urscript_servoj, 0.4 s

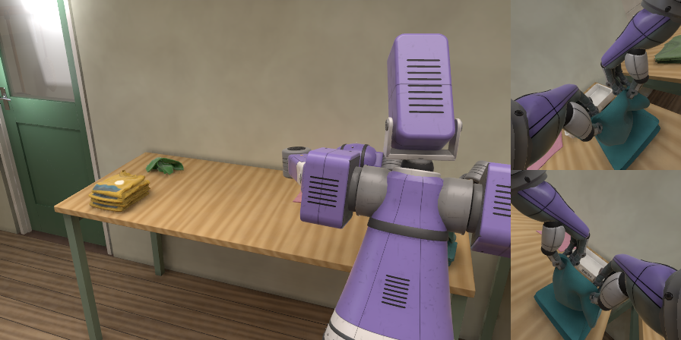R joints 73 49 -52 136 39 -79 56, 453 -82 213, 13 16 -98, 94 30 18, 1, tips 15 43 122, 22 60 125, 4 59 125, -13 55 122. L joints 99 38 -81 132 36 -82 76, 452 10 214, 15 -10 -98, -94 30 -17, 5, tips 16 -42 122, 22 -63 125, 4 -62 124, -13 -58 122. Torso joints 453. Base. Camera -906 -33 879, 84 37 -39, 40 -92 -1
servoj([1.2666, 0.8577, -0.9084, 2.3727, 0.6860, -1.3741, 0.9733]) # right
rq_move(251) # right
set_thumb([0.015, 0.043, 0.122]) # right
set_index([0.022, 0.060, 0.125]) # right
set_middle([0.004, 0.059, 0.125]) # right
set_ring([-0.013, 0.055, 0.122]) # right
servoj([1.7214, 0.6610, -1.4177, 2.3051, 0.6360, -1.4390, 1.3260]) # left
rq_move(241) # left
set_thumb([0.016, -0.042, 0.122]) # left
set_index([0.022, -0.063, 0.125]) # left
set_middle([0.004, -0.062, 0.124]) # left
set_ring([-0.013, -0.058, 0.122]) # left
set_torso([0.453])
set_base([0.000, 0.000, 0.0000])

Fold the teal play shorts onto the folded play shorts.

servoj([1.2296, 0.8661, -0.9222, 2.4169, 0.6420, -1.3837, 1.0018]) # right
rq_move(254) # right
set_thumb([0.017, 0.055, 0.117]) # right
set_index([0.021, 0.049, 0.121]) # right
set_middle([0.005, 0.055, 0.123]) # right
servoj([1.6872, 0.6792, -1.4330, 2.3545, 0.5925, -1.4461, 1.3500]) # left
rq_move(255) # left
set_thumb([0.017, -0.054, 0.117]) # left
set_index([0.021, -0.052, 0.122]) # left
set_middle([0.004, -0.058, 0.123]) # left
set_ring([-0.013, -0.058, 0.121]) # left
